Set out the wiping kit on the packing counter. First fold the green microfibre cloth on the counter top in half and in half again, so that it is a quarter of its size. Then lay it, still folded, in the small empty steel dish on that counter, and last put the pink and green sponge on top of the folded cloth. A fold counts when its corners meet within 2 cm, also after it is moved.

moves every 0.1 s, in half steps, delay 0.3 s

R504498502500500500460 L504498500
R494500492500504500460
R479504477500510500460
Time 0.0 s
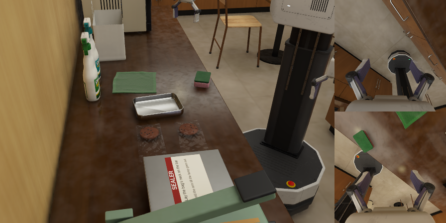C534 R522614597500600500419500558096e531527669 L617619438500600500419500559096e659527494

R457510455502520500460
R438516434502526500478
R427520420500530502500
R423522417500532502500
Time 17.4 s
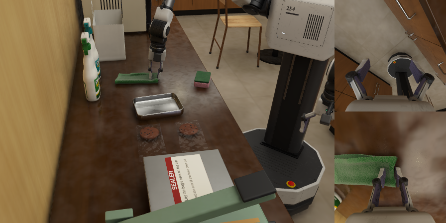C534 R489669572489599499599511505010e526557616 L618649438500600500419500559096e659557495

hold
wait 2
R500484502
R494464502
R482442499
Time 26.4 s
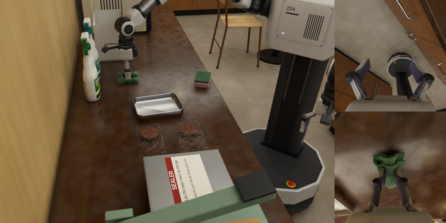C534 R459667570500600499496501600020e520577606 L618649438500600500419500559096e659557495

R502504502500500500492
R504490502500500500492
R504472502500500500493
R504450500
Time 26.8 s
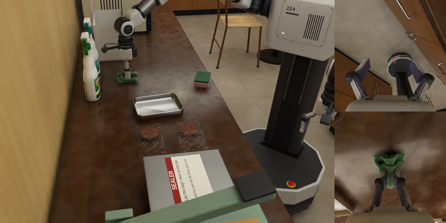C534 R458667570500600500496500600014e520577606 L618649438500600500419500559096e659557495

R504432500
R504440502
R504468502
hold
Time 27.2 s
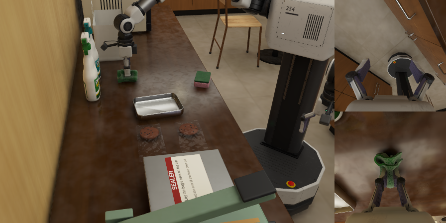C534 R458661570500600500496500600014e521572608 L617650438500600500419500559096e659557495

hold
hold
hold
R506492500
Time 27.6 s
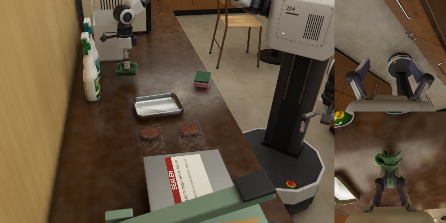C534 R458655570500600500496500600014e522570608 L618649438500600500419500558096e659557495

R508478494500496502500
R515462484500492502500
R529454457502490500500
R546458429502488500500
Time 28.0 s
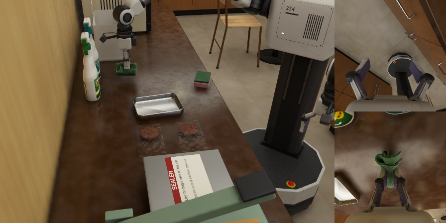C534 R458655570500600500496500600014e522570608 L618649438500600500419500559096e659557495

R557472410500488500500
R559484408500490500500
R559492408500492498500
R557498408498492498500
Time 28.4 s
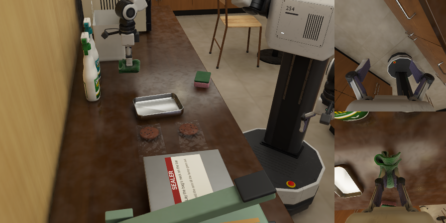C534 R465647560499600500489499599014e527564601 L618649438500600500419500558096e659557495

R559504408498492500500
R559510408498492500500
R559516408500492500500
R557524410500492500500
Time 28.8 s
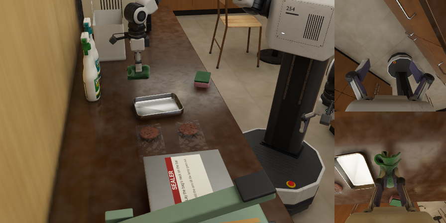C534 R476646541500600501484499599014e534564587 L617649438500600500419500559096e659557495

R553536416498492500500
R548548424498490500500
R538560443498492500500
R523564465498494500500
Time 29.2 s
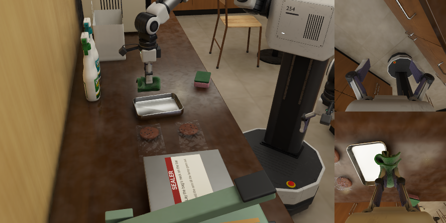C534 R487650522499600501479499598014e541571574 L618649438500600500419500558096e659557495

R510554486
R504534498
R504516504
R504504504
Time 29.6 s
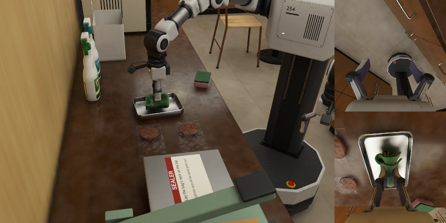C534 R493662511500600501475499597014e544582567 L618650438500600500419500559096e659557495

hold
hold
hold
R504500504500498500522
